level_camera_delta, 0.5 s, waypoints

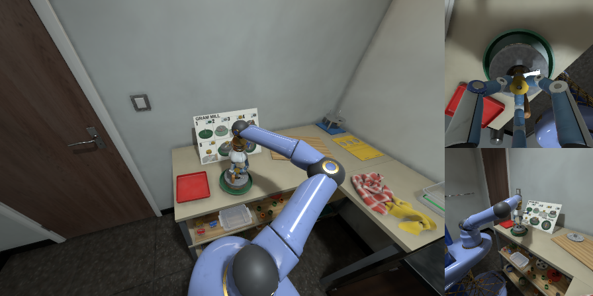R 75 580 520, 0 100 -1, 38 -1 -92, 25, tips 0 -21 146, 18 11 146, -17 11 146. Base. Camera 682, 0 64 77, 100 0 0

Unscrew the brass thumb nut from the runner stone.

R502498500501494500485t500513494i485489491m518492491 B500500500
